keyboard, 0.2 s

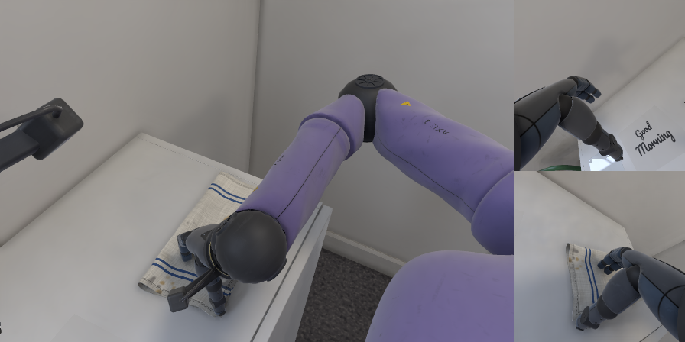R -42 506 320, 2 100 -2, -46 2 89, 83, tips 17 -10 104, 26 91 107, 7 91 107. L -200 248 141, 0 100 0, 90 0 -44, 83, tips 17 11 104, 26 -92 107, 7 -92 107. Camera 1324, 4 68 73, 100 -6 0

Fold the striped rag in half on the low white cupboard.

R> d1 r22
